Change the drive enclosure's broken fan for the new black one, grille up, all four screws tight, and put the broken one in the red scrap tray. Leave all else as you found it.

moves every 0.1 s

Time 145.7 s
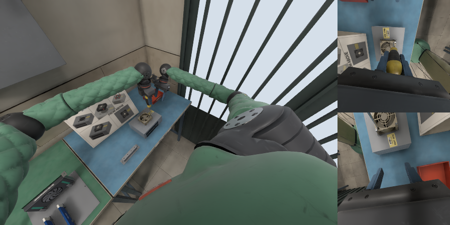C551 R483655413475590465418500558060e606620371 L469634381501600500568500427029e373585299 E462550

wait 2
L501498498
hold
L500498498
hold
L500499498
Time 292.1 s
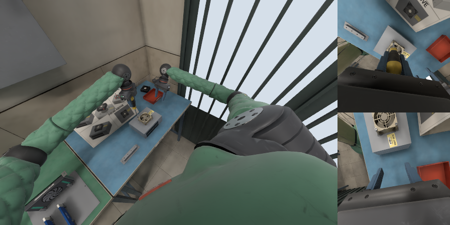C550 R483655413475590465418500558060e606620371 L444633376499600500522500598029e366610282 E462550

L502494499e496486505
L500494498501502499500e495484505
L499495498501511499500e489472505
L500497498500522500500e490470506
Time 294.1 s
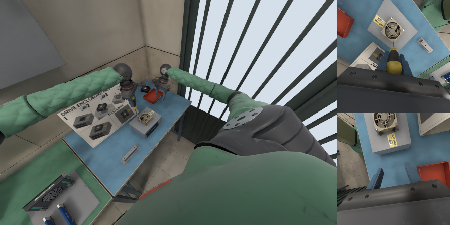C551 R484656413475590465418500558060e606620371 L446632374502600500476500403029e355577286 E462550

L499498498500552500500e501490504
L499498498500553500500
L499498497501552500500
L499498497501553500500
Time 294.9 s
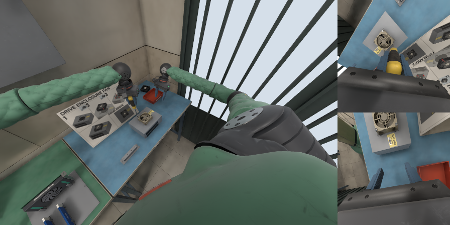C551 R484655413475590465418500558060e606620371 L445631374500600499401500513029e354568286 E462550

L499498499500516500500
L500498499500506500500
hold
hold
L500499498
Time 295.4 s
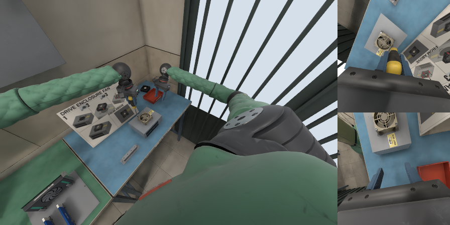C551 R484655413475590465418500558060e606620371 L445631374500600499402500522029e354567286 E462550

L500500498
L500502498
L500504498
L500505498
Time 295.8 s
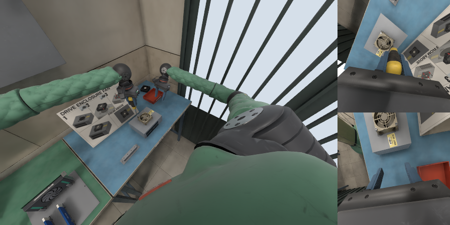C551 R484655413475590465418500558060e606620371 L445632374500600498402500522029e354568286 E462550

L500504499
hold
L500503499
L499502498501498499500
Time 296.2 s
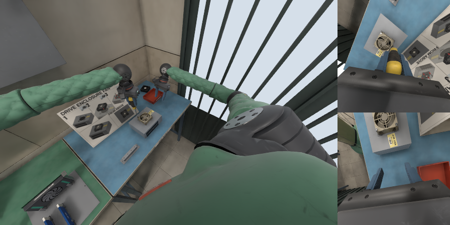C550 R483655413475590465418500558060e606620371 L444632375499600498402500522029e354568287 E462550

L499502498501490499500
L501502498501480500500
L501502499500471500500
L501502499500465500500
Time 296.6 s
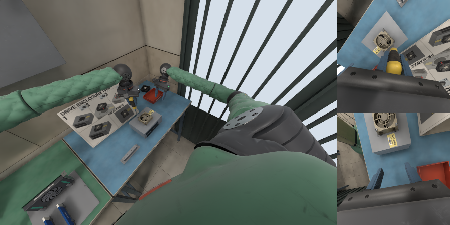C550 R483655413475590465418500558060e606620371 L445632374500600498400500496029e354570287 E462550

L501501499500462500500
L501501497501461500500
L501501498501461500500
L501501499500461500500
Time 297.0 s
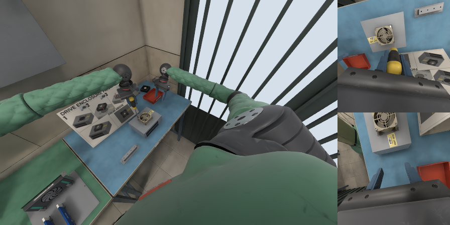C551 R483655413475590465418500558060e606620371 L445632374501600499418500443029e354574286 E462550

L501502499500461500500
L501501499500461500500
L499501499500461499500
L499502499500461499500
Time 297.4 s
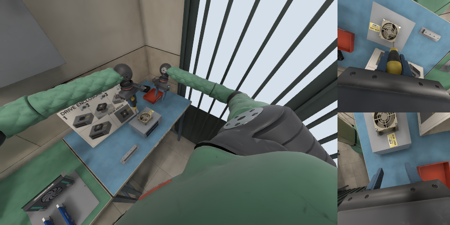C551 R483655413475590465418500558060e606620371 L446632375501600499462500408029e355578286 E462550

L501502499500461500500
L501501498500461500500
L501501499500461500500
L499502498500461499500
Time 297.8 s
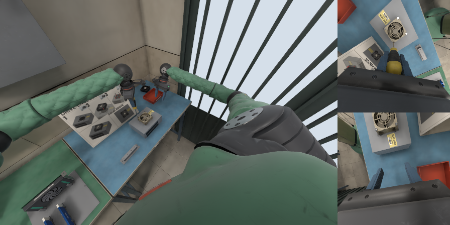C550 R483655413475590465418500558060e606620371 L446632375501600500518500402029e356582286 E462550

L499502500499462499500
L499501500499462499500
L499501498500461499500
L499502498500461499500
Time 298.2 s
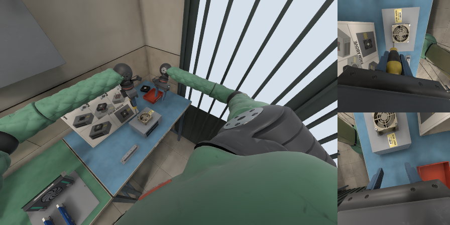C551 R483655413475590465418500558060e606620371 L446632376502600501568500427029e357587285 E462550

L499502498500461499500
L501501499499461500500
L501501499499461500500
L499502498500461499500
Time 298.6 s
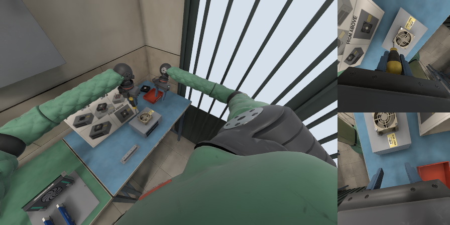C550 R484655413475590465418500558060e606620371 L446632376500600501597500475029e360593285 E462550

L499502498500461499500
L499501498500461499500
L499501498500461499500
L500502498500462499500
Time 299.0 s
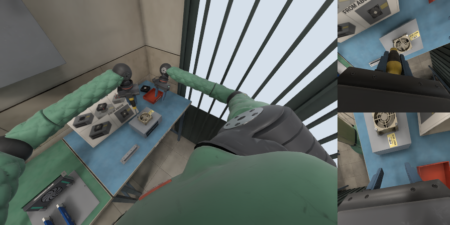C550 R483655413475590465418500558060e606620371 L445632376500600502595499531029e361599283 E462550

L499502498500462499500
L500501498500464499500
L500501498500469499500
L500501498500479499500
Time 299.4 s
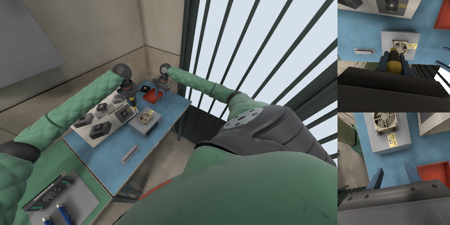C550 R483655413475590465418500558060e606620371 L445632376499600501568500573029e364605283 E462550

L500501498500490499500
hold
hold
hold
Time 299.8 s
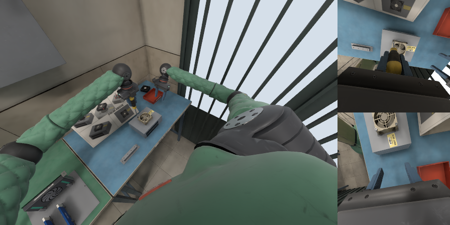C550 R483655413475590465418500558060e606620371 L444632376499600501561500579029e364606283 E462550

L500496498e500494504
L500494499e498489504
L500492499e497486505
L500492499500501499500e496483505
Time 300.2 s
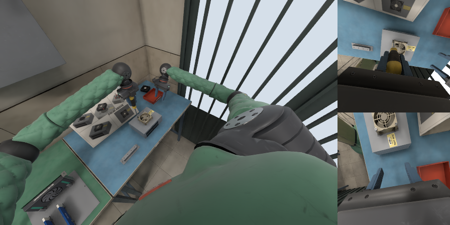C551 R484655413475590465418500558060e606620371 L445631376499600501561500579029e363602283 E462550

L501495499500506499500e494478506
L502496500501514500500e495473508
L504498502501527500500
L506498505500539500500e503482511
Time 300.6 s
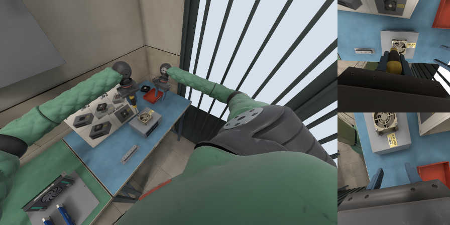C551 R484655413475590465418500558060e606620371 L446630377500600502577499564029e360593285 E462550

L507499506500546500500
L507498507500548500500
L506497505501550500500
L506498505501550500500e507486511
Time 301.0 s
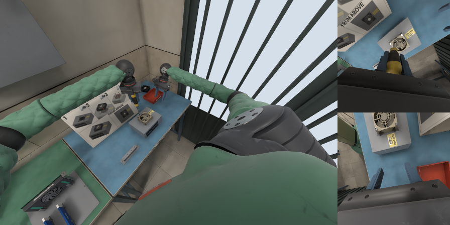C551 R484655413475590465418500558060e606620371 L449630380501600501600499498029e361586289 E462550

L507498505501551500500
L507498506500551500500
L507499505500551500500
L505498504501550500500
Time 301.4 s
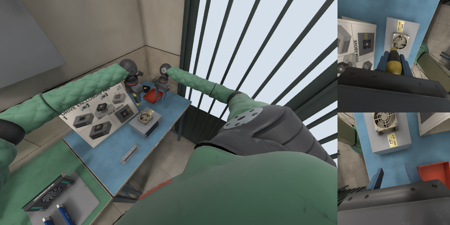C551 R484655413475590465418500558060e606620371 L452630383502600500571499430029e363581292 E462550

L505499504501549500500e508489510
L506499504501550500500
L506498504501550500500
L505499506500550500500
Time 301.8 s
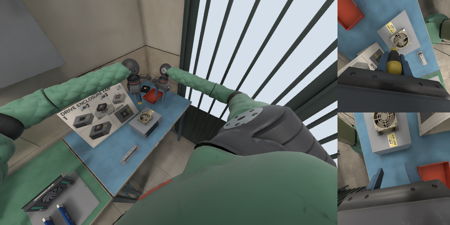C551 R483655413475590465418500558060e606620371 L454631385502600500505500400029e365577295 E462550

L504499506500547500500
L504500504501544500500e509493509
L504500502501534500500
L502499500501521500500
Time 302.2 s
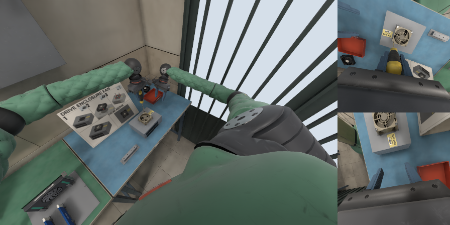C551 R483655413475590465418500558060e606620370 L456632388501600499446500416029e366573297 E462550

L501498500500510500500
hold
hold
L500499498
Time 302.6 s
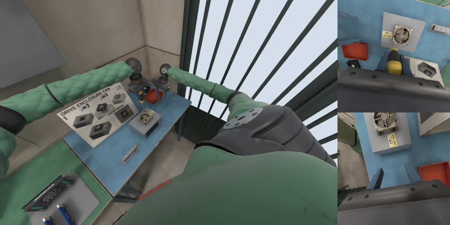C551 R483655413475590465418500558060e606620371 L456632388501600499439500421029e367573298 E462550

hold
hold
L500499499
L500502500
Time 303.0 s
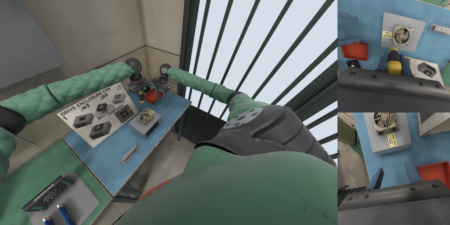C551 R483655413475590465418500558060e606620371 L456632388501600499439500421029e367573298 E462550

L501504500
L500505499
L500506498
L500506498
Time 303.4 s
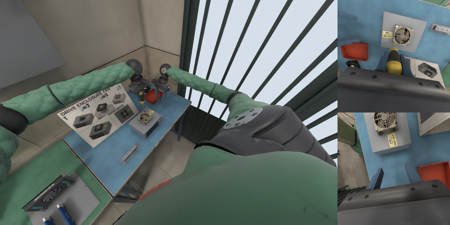C550 R483655413475590465418500558060e606620371 L456633389501600499439500421029e367574298 E462550

hold
L500505499
hold
L500504498
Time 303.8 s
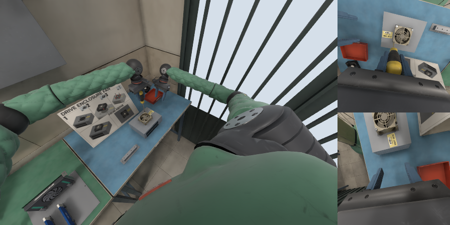C550 R483655413475590465419500558060e606620371 L456634389501600498439499421029e368574299 E462550

hold
hold
hold
hold
L499504499500498499500
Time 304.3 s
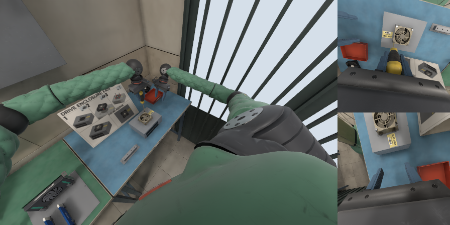C550 R483655413475590465418500558060e606620371 L456634389501600499439499421029e368574299 E462550

L499504499500495499500
L501504497501490500500
L501504497501486500500
L500504499500482499500
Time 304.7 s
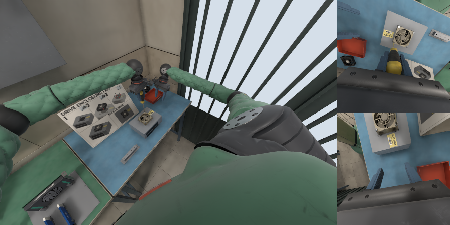C550 R483655413475590465418500558060e606620371 L456634389501600499453500412029e368575298 E462550

L500503499500479499500
L500504499500475499500
L500504499500470499500
L501504499500466500500
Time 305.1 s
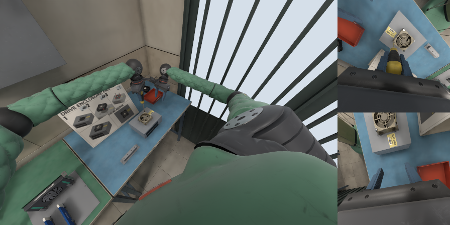C550 R483655413475590465418500558060e606620371 L456634390502600499490499401029e368578298 E462550

L501504499500463500500
L500504499500462499500
L500503497501463499500
L500504497501462499500
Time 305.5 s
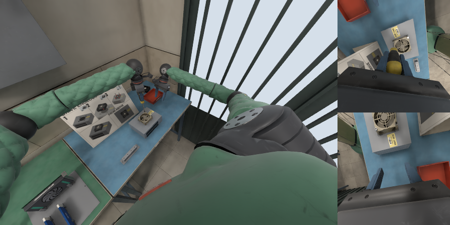C551 R483655413475590465418500558060e606620371 L457634390501600501543500410029e369582298 E462550

L500504498500461499500
L500504500499462499500
L500503500499462499500
L500504498500462499500
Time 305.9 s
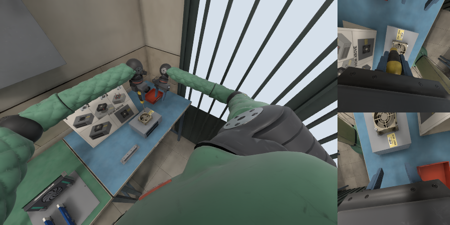C551 R483655413475590465418500558060e606620371 L456634391501600501584500446029e371586297 E462550

L500504498500463499500
L500504498500462499500
L499504498500462498500
L499503498500461498500
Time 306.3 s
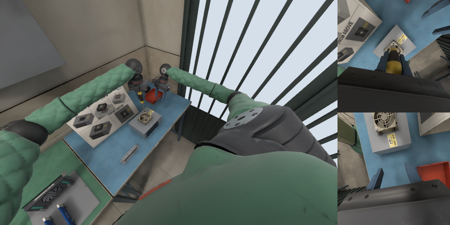C550 R483655413475590465418500558060e606620371 L456634391500600501600500499029e372592297 E462550

L500504498500462499500
L500504498500462499500
L500504498500462499500
L499503498500462498500
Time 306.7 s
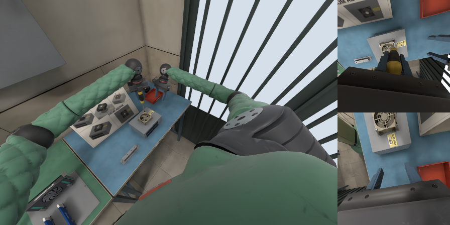C550 R483655413475590465418500558060e606620371 L455633391499600501585501552029e374598296 E462550

L501504498500462499500
L501504497501462499500
L499504497501462498500
L500504497501465498500
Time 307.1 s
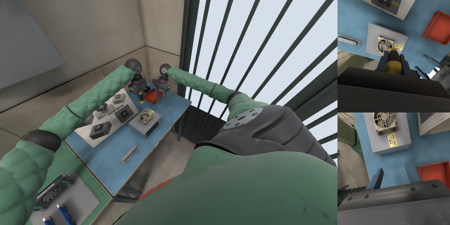C550 R483655413475590465418500558060e606620371 L454633391499600501545500590029e377605294 E462550

L499504498500471498500
L500504499500481498500
L501504498501490499500
hold
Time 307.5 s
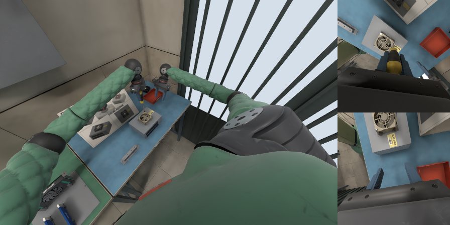C550 R483655413475590465418500558060e606620371 L454633391498600500522500597029e379609294 E462550

hold
hold
L500497499500500499500e501495503
L501496500e498490504
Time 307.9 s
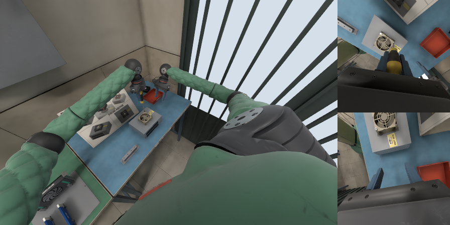C551 R483655413475590465418500558060e606620371 L454633391498600500522500598029e379608294 E462550

L502493499e496487505
L501492498501502499500e495484504
L501493497502511499500e490473505
L500495497501522500500e490470506
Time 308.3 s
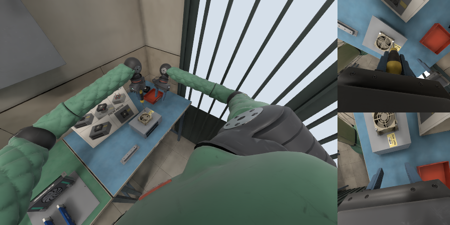C551 R483655413475590465418500558060e606620370 L455632390499600501533499594029e375600294 E462550

L500498498500536500500
L499498499500547499500
L501499500500552500500e500483506
L501499500500553500500
